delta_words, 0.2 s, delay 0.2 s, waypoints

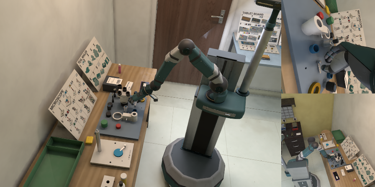R 7 1252 1321, -14 91 40, -94 0 -34, 24, tips 15 27 124, 24 66 125, 6 66 125. Base. Camera 1321, 2 66 75, 100 -4 0

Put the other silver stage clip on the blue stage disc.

R down 15 near 1 tipaway 0 close 1t500499500i500500500m499500500 B500500500
